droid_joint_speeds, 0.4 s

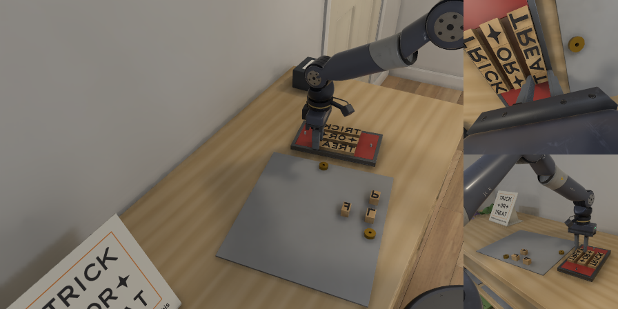R joints -6 64 55 0 62 -15, 648 58 833, -2 0 -100, -35 94 0, 29. Torso joints 505. Camera 138 851 1553, 58 -51 -63, -71 -70 -7

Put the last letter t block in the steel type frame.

[0.00, 0.01, 0.00, 0.00, 0.00, 0.00, 0.61, 0.000]
